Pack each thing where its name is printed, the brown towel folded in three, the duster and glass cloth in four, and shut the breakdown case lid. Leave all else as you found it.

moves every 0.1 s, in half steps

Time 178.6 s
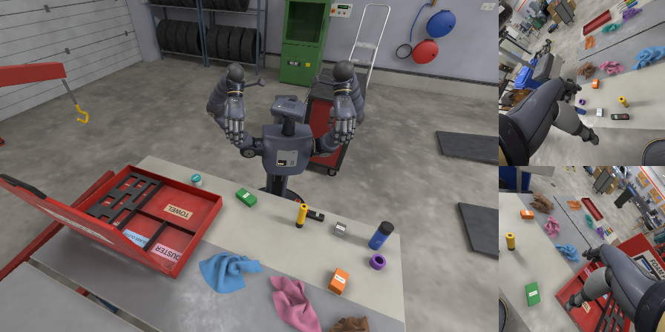C542 R491631442500600500502500400096t515488623i521606624m504606625r487607622l472604602e459641511 L581625434500600500498500600096t515512623i521394624m504394625r487393622l472396602e622639488

hold
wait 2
Re493496502 Le510496498
hold
Re489492504 Le519492495
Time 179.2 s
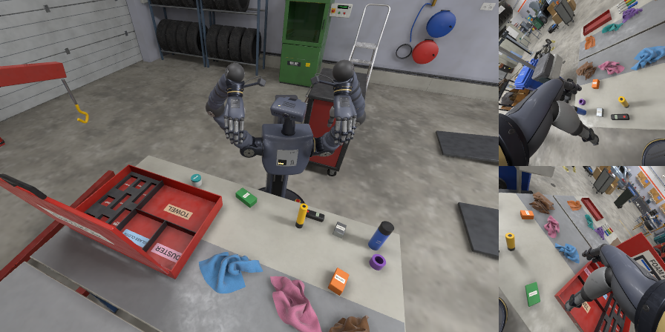C542 R491631442500600500502500400096t515488623i521606624m504606625r487607622l472604602e458641511 L581625434500600500498500600096t515512623i521394624m504394625r487393622l472396602e623638487

R500502500e486490504 Le522490495
Re483490505 Le525486494
Re483490505 L500502500e525488494
Re482486506 Le526486493
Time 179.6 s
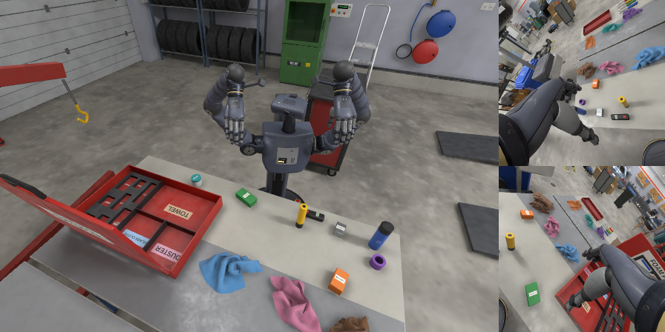C542 R491631442500600500502500400096t515488623i521606624m504606625r487607622l472604602e455638512 L581625434500600500498500600096t515512623i521394624m504394625r487393622l472396602e628635486

Re482486506 Le526484493
Re481484505 Le528482491
Re478482505 Le529480493
Re478482505 Le529478493
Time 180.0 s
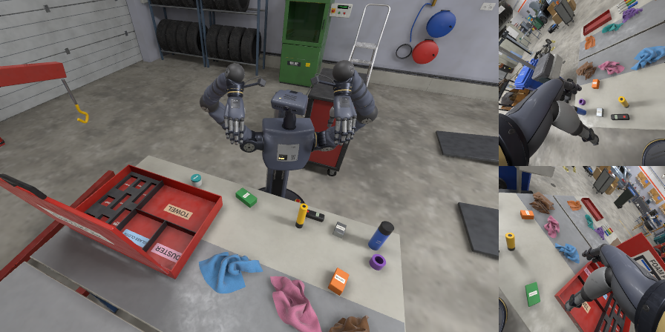C542 R491631442500600500502500400096t515488623i521606624m504606625r487607622l472604602e451635513 L581625434500600500498500600096t515512623i521394624m504394625r487393622l472396602e634631484

Re478482505 Le528478491
Re479480506 Le528478491
Re478478505 Le528476491
Re478478505 Le526474493
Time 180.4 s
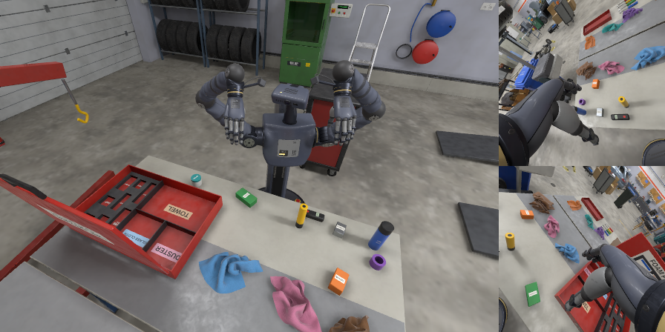C542 R491631442500600500502500400096t515488623i521606624m504606625r487607622l472604602e446630514 L581625434500600500498500600096t515512623i521394624m504394625r487393622l472396602e640626483

Re479478504 L500502500e526474493
Re479478504 Le523476493
Re482478503 Le522476492
Re482478503 Le521476494
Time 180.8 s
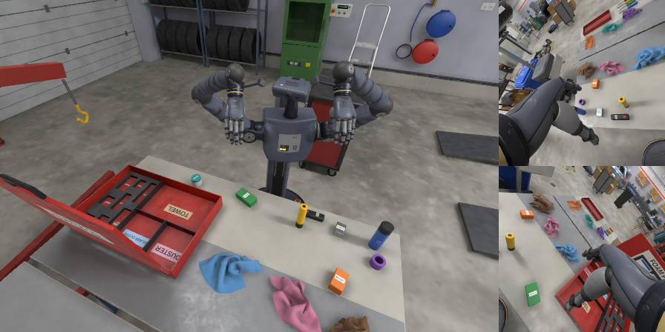C542 R491631442500600500502500400096t515488623i521606624m504606625r487607622l472604602e442625515 L581626434500600500498500600096t515512623i521394624m504394625r487393622l472396602e645621481

Re483478502 Le519474495
Re483478502 Le518474494
Re483478502 Le518476494
Re484478500 Le518476494
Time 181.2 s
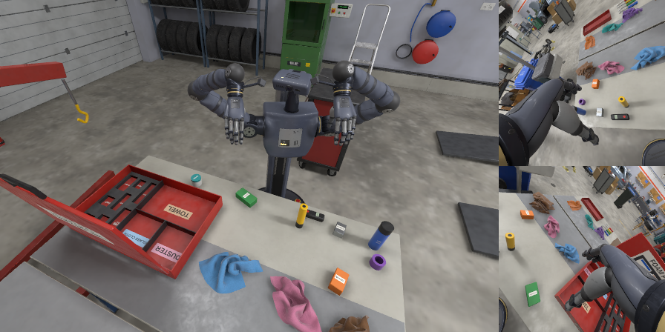C542 R491631442500600500502500400096t515488623i521606624m504606625r487607622l472604602e438620516 L581626434500600500498500600096t515512623i521394624m504394625r487393622l472396602e649615480

Re484478500 Le515474494
Re484478500 Le515474494
Re484478500 Le515474494
Re486478499 Le515474494
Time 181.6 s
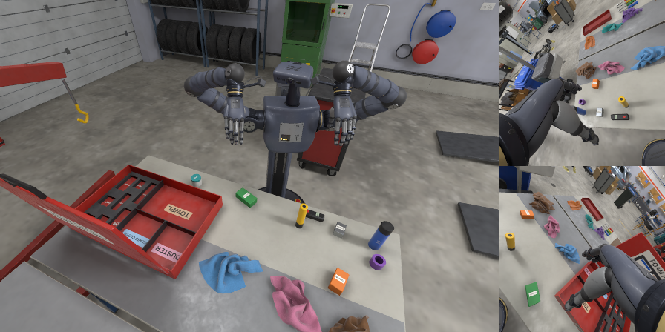C542 R491631442500600500502500400096t515488623i521606624m504606625r487607622l472604602e435616516 L581626434500600500498500600096t515512623i521394624m504394625r487393622l472396602e653609479

Re486478499 Le514474496
Re487478500 Le512474494
Re487478500 Le512474494
Re488478498 Le512474494
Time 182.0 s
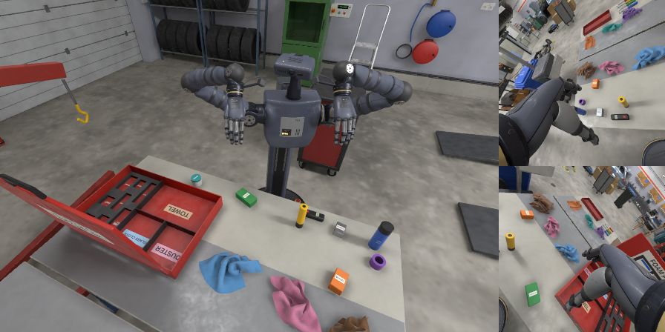C542 R491631442500600500502500400096t515488623i521606624m504606625r487607622l472604602e432611516 L581626434500600500498500600096t515512623i521394624m504394625r487393622l472396602e656604477

Re488478498 L502498501e511474496
Re488480498 Le509474495
Re490480497 Le508474493
Re490478497 Le508474493
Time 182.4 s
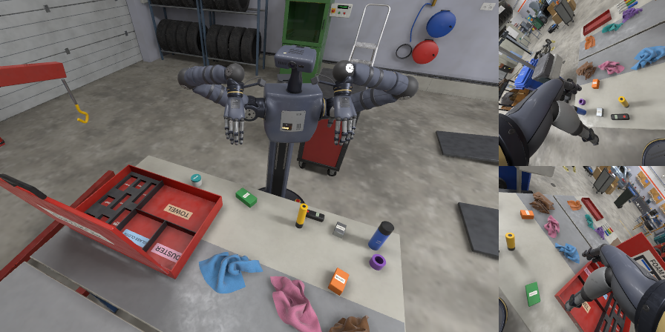C542 R491632442500600500502500400096t515488623i521606624m504606625r487607622l472604602e430606515 L582625434500600500498500600096t515512623i521394624m504394625r487393622l472396602e658598476

Re491480498 Le507476495
Re494484498 Le505480497
R502498501e494488498 Le503484497
Re496490499 Le503486497
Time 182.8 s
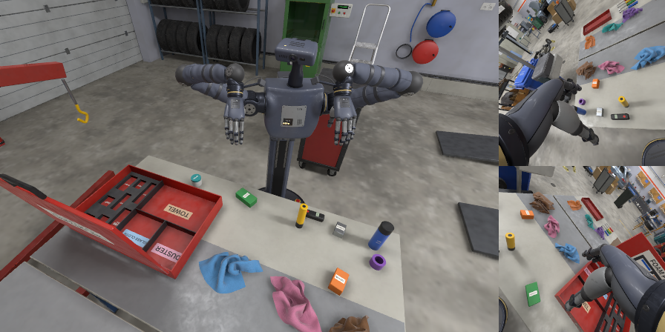C542 R491631442500600500502500400096t515488623i521606624m504606625r487607622l472604602e428602515 L582625434500600500498500600096t515512623i521394624m504394625r487393622l472396602e659593475

Re496490499 L500498500e503488497
Le503490497
L500498500
hold
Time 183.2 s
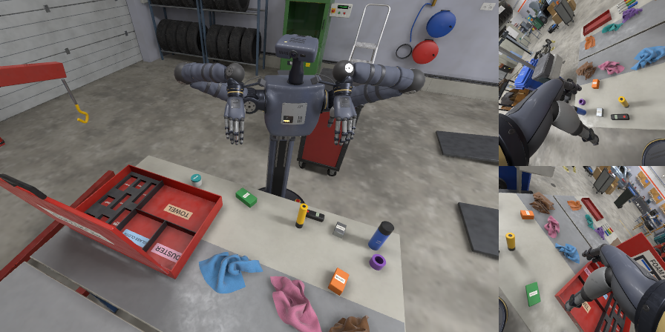C542 R492631442500600500502500400096t515488623i521606624m504606625r487607622l472604602e427601514 L581625434500600500498500600096t515512623i521394624m504394625r487393622l472396602e660591475

Re500496500 Le500496500
hold
hold
hold
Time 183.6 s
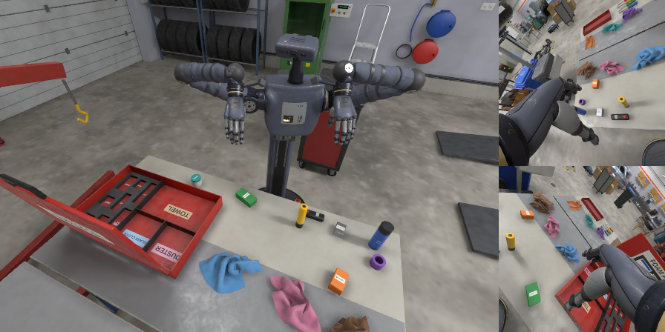C542 R492631442500600500502500400096t515488623i521606624m504606625r487607622l472604602e427600514 L581625434500600500498500600096t515512623i521394624m504394625r487393622l472396602e660591475

hold
Rt500499500i500502500
Rt500493497i500508496m500505498r500502499
Rt500485492i500516491m500512493r500509495l500505497
Rt501480487i500521486m500518488r500513492l499509494
Rt500482486i500519485m500518486r500520486l498516486
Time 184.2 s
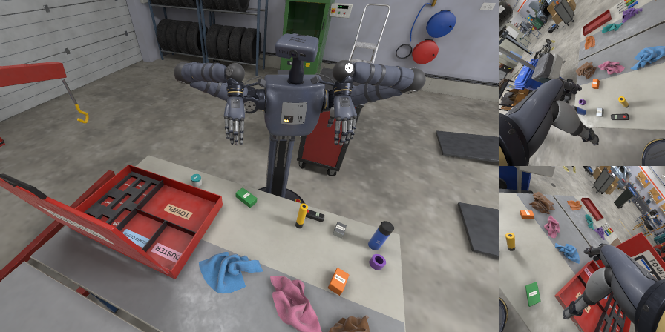C542 R492631442500600500502500400096t515478618i521615620m504614621r487612619l472607601e427600514 L581625434500600500498500600096t515512623i521394624m504394625r487393622l472396602e660591475

Rt499491491l498516485
Rt500496495m500506494r500509492
Rt500499498r500504496
Rm500501499l499503497
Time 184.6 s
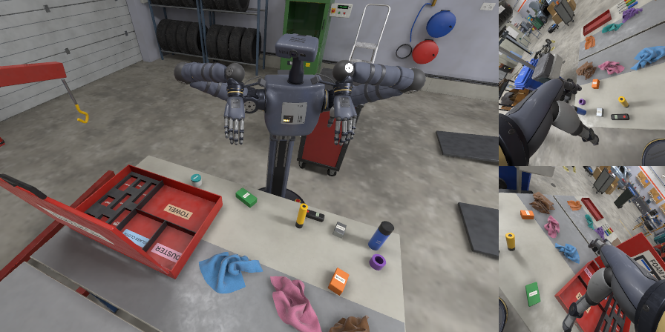C542 R491631442500600500502500400096t515464607i521630607m504630608r487630605l470624585e427600514 L581625434500600500498500600096t515512623i521394624m504394625r487393622l472396602e660591475

hold
R506502502502500494500
R515508504504500485500
R525512507507502475500
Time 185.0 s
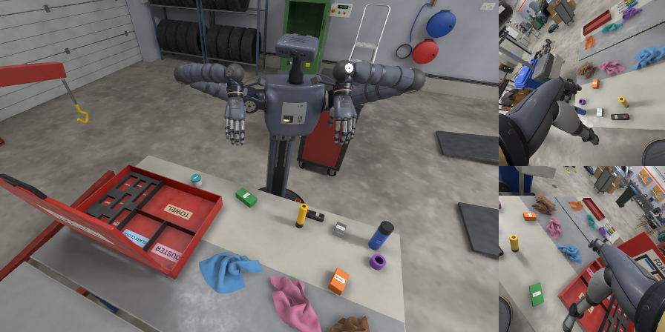C542 R493632443505600501502501400096t515464606i521630607m504630608r487631604l469624585e427601514 L582625434500600500498500600096t515512623i521394624m504394625r487393622l472396602e660591475

R535514510512504466500
R546514514517506457500e489520501
R555510518521508445500e489526504
R563502520524510435500e485538503
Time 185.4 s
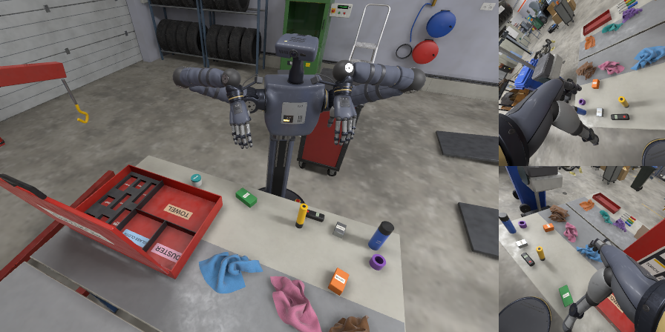C542 R504635446537592512500513401096t515464606i521630607m504630608r487631604l469624585e425606514 L581625434500600500498500600096t515512623i521394624m504394625r487393622l472396602e660591475

R565490522531514427500e483544502
R565476519540518419500e482548503
R560462515546522411500e485554503
R549446506554524405500e485560506
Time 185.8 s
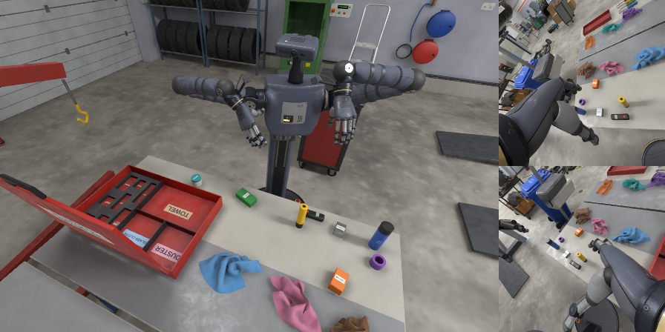C542 R520628450583550524503540408096t515464606i521630607m504630608r487631604l469624585e421616515 L581625434500600500498500600096t515512623i521394624m504394625r487393622l472396602e660591475

R532430492562528398500e485564509
R509424476573532394500
R484426459581532393500
R458440440588532391500
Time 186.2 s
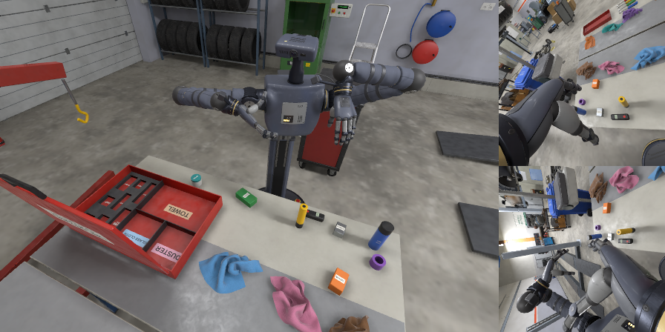C542 R523609445594466506530571436096t515464606i521630607m504630608r487631604l469624585e419630516 L581625434500600500498500600096t515512623i521394624m504394625r487393622l472396602e660591475

R435464424595530389500
R415496414602528387500
R405536408608528389500
R404578412609526390500
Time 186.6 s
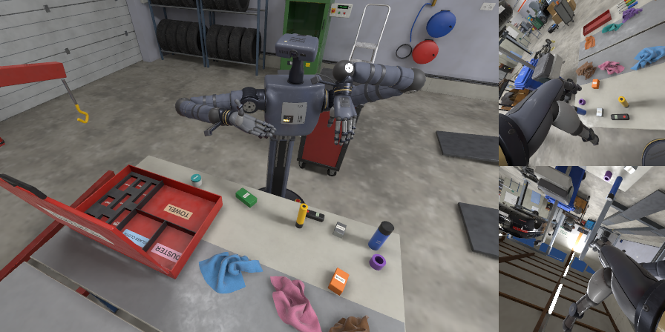C542 R504606425537426443579557477096t515464606i521630607m504630608r487631604l469624585e419646518 L581625434500600500498500600096t515512623i521394624m504394625r487393622l472396602e660591475

R414618425612524393500
R433654446614522397500e517574517
R459678472615522402500e519572515
R484684500610522411500e521564512
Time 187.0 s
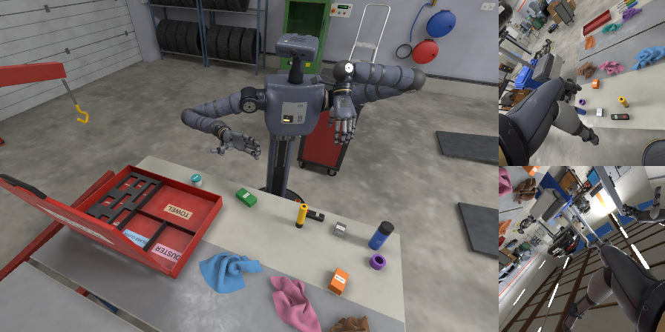C542 R487635411488480403599504487096t515464606i521630607m504630608r487631604l469624585e422663522 L581625434500600500498500600096t515512623i521394624m504394625r487393622l472396602e660591475

R504676527604520425500e521554512
R521660548597518437500e520546511
R530640565590518449500e518540507
R533616573581516460500e516534505
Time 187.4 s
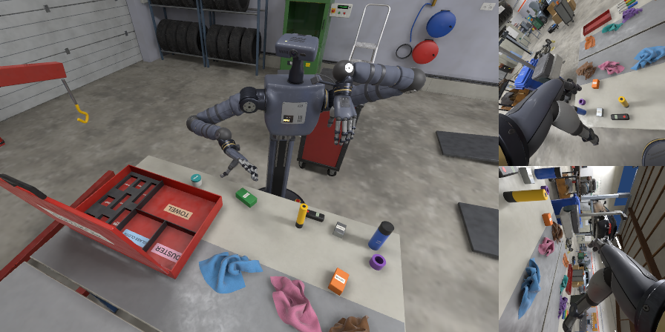C542 R489676419485560422587471460096t515464606i521630607m504630608r487631604l469624585e427674524 L581625434500600500498500600096t515512623i521394624m504394625r487393622l472396602e660591475

R532596575574512469500e513526503
R528576574564510478500e513522500
R525562571555510486500e513520500
R520548565549508491500e511516499
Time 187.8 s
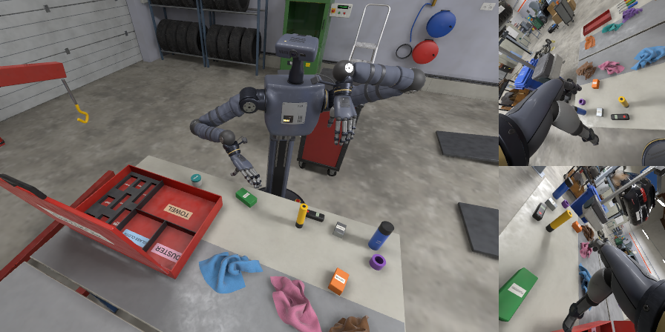C542 R497698439497595468575482437096t515464606i521630607m504630608r487631604l469624585e430680526 L581625434500600500498500600096t515512623i521394624m504394625r487393622l472396602e660591475

R516536557541506494500e508512496
R512526548534504496500e505510497
R509520540527502499500e504508498
R507514529520502498500e504506498
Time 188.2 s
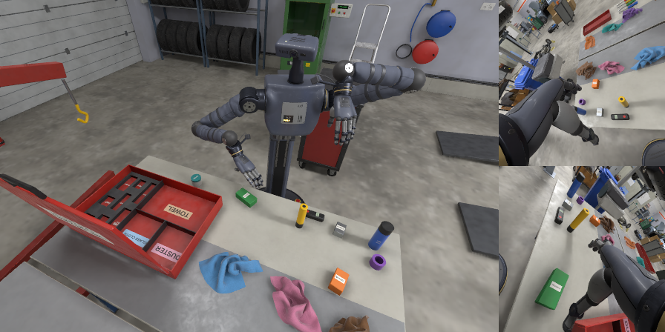C542 R500705451499600494573497432096t515464606i521630607m504630608r487631604l469624585e432682525 L581625434500600500498500600096t515512623i521394624m504394625r487393622l472396602e660591475

R505508519511502499500e503504500
R501502508506500499500e501502498
R500500503
hold
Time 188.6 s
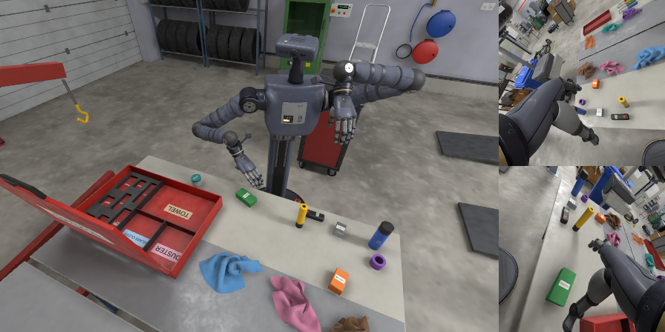C542 R501706454500600500572500431096t515464606i521630607m504630608r487631604l469624585e432683525 L581625434500600500498500600096t515512623i521394624m504394625r487393622l472396602e660591475

hold
L500510500500502500500t500499500i500501500r500501500
R500502500m500500501r500499501l500501499 L501522498500504500500t500497501i500503501m500503500r500503500l500502501
R500506500 L502542494500508500500t500488503i500507502m500506500r500503500
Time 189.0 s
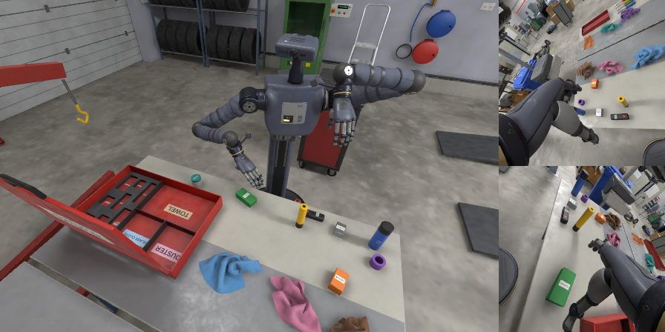C542 R501706454500600500572500431096t515464606i521630607m504630608r487631605l469624585e432683525 L581628434500600500500500600096t515510624i521396625m504395625r488395622l472397603e660592474

R500508500i500499500r500499501 L503562490500512500500t500495501i500505501m500504500r500504500l500502501
R500510500t500501501i500499501m500499501 L503580487500516500500t500497501i500502501m500500501r500504500l500503502
R501514498m500499500r500499501l501499501 L504590485500518500500t500491501i500505501m500502500r500507500l500505503
R500516500t500503503i500498502m500498501 L504594485500518500500t500498500i500503500m500504500r500505500l500502501e523548490
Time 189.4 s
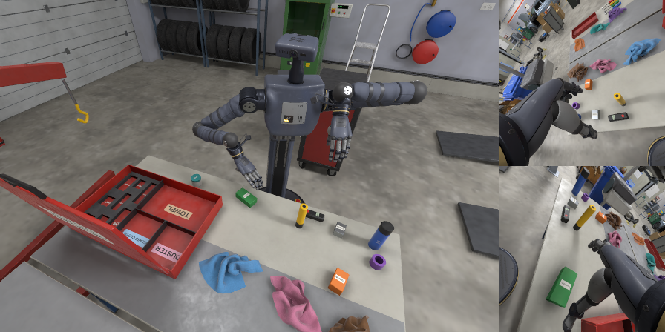C542 R501709453500600500572500431096t515465607i521629608m504629609r487630606l470624585e433684526 L582646431500600500512500599084t515500626i521403627m504399626r488402622l472401605e665601471

R500518500i500497502m500498502r500498502l501498502 L503594487499518502500t500500499i500502499m500507499r500505500l500503502e519546492
R500522500t500504503i500496502m500498501 L504594488499518502500t500502499i500500499r500504500l500504502
R500526500t500501501i500498502m500497502r500497502 L504594488500518500500t500499499i500502499m500505500r500505500l500504502
R500528500t500502501i500499501m500499500l500499501 L504594485500518500500t500497500i500504500m500506501r500505500
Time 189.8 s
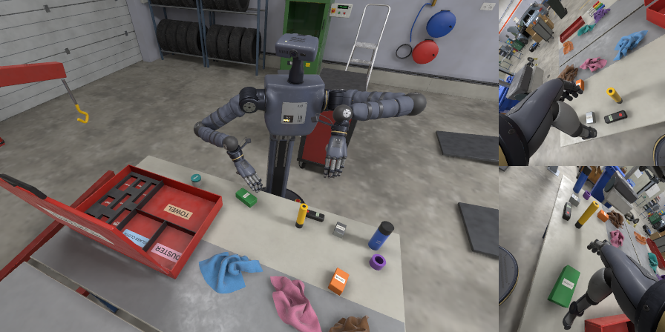C542 R501714453500600500572500431096t515468610i521626610m504626611r487627608l470622586e434685528 L583667428500600500526500597079t515500625i521406625m504406625r488408622l472406607e669613469

R500528500t500509506i500495503m500497502r500497502l501498503 L504594485500518500500t500494500i500504500r500505500l501504502e511550493
R500530500t500502502i500500501m500500501 L503596487500516500500t500496500i500505500m500505500r500505500l501504502e506548492
R500532500t500505503i500497502m500498501r500497502l501498503 L502594488499514502500i500504500m500505500r500504500e502550491
R500532500t500496498i500499501m500498502r500498502 L499594492499510502500t500497500i500505500l500503501
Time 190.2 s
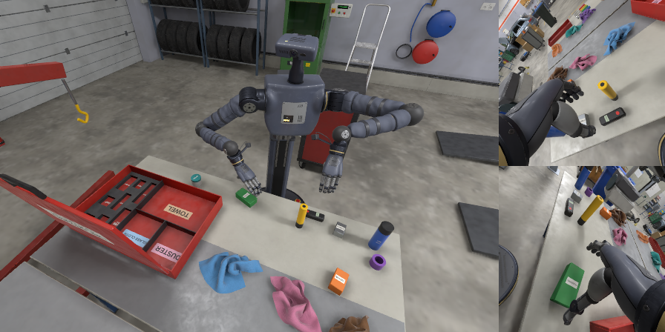C542 R501721453500600500572500431096t515473613i521623613m504625612r488624610l471620590e436687531 L583688425500600500537500593069t515496625i521411625m504413626r488413621l473411609e670624467

R500532500t500499500m500500501r500498502l501498502 L498594493t500497500i500504500
R500528500t500507504i500495503m500498501 L496592492500502500500t500497500
R499526502t500502502i500498502m500497503r500498502l500498502 L495590493t500498500i500502500m500502500e487548484
R500522500t500503502i500498501m500497501l500499501 L495584496t500488499i500506500m500504499
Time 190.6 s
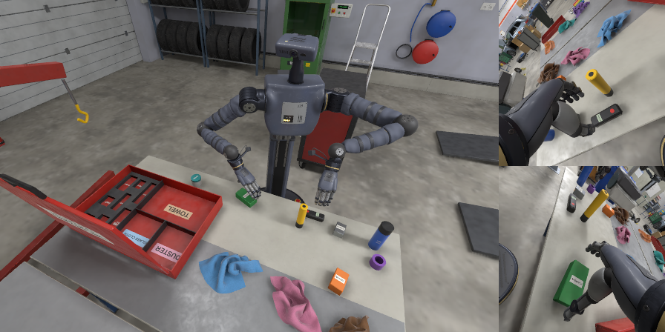C542 R501727453500600500572500431096t515475616i521619615m504622615r488622612l471618592e437688533 L582708424500600501539499592062t515492625i521415625m504415626r488414622l473413610e668635464

R500520500t500497498i500500501m500498502r500498501l500499501 L497576497t500498500i500502500m500501500
R500516500t500501500i500499501m500499500 L498570499t500502500i500498500m500499500
R502514501t500510504i500494503m500496502l500499501 L502566501
R500512500t500502501i500499500m500500501 L502558501i500498500e494530498
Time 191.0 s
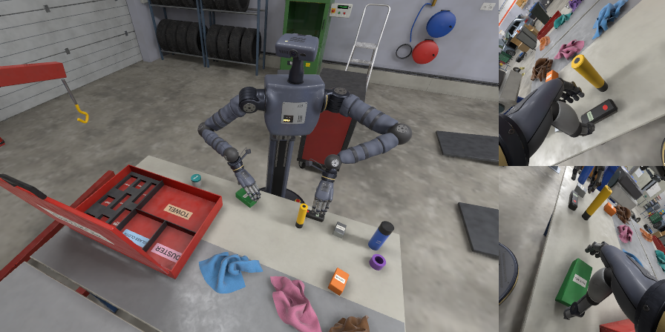C542 R501731453500600500572500431096t515480617i521616617m504619616r488620613l472617593e438689534 L582723423500600501539499592061t515491625i521415625m504415625r488414622l473413610e666645462

R500508500t500506503i500497501m500499501 L500548500
R500504500t500496499i500503499m500501500 L498532499
R500502500t500495498m500500501 L500520500
R500502500
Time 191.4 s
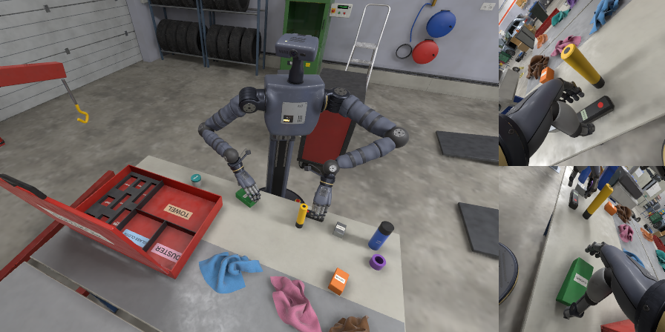C542 R501732453500600500572500431096t515477616i521618616m504620617r488620613l471616593e438690534 L582730423500600500539500592062t515492625i521415625m504415625r488414622l473413610e665650462

L502502501
hold
hold
R500502500m500499500r500499501 L500504500r500501500l500500499
R500506500500502500500t500501500r500498502l500499501 L500508500t500498500i500502500m500502500r500502500l500500499
